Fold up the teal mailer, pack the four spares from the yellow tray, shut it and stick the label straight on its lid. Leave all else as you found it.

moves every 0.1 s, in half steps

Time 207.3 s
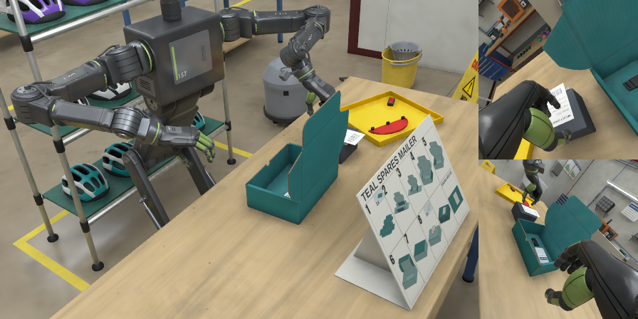C532 R461677532534594508592465517042t515518624i520575625m504575625r487576622l473578609e353636547 L553691604500600499413501549026t515482624i515425626m507457574r490460566l478461559e559639689

L564500588
L571506587502498501500
L575510582502498501500
L577508576500498500500
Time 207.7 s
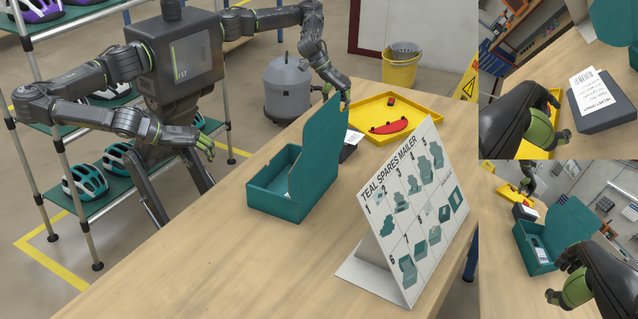C532 R461677532534594507592465518042t515518624i520575625m504575625r487576622l473578609e353636547 L569692623500600499412500548026t515482624i515425626m507457574r490460566l478461559e555640711

L577506576500496500500
L576506578
L574508577
L574510577500498500500
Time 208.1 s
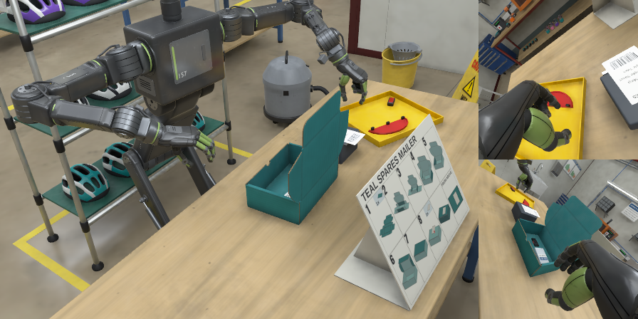C532 R461677532534594507592465518042t515518624i520575625m504575625r487576622l473578609e353636547 L588695642499600500411500546026t515482624i515425626m507457574r490460566l478461559e548640726

L576510578500496500500
L578510579
L574512577499498497500
L574510577499496497500
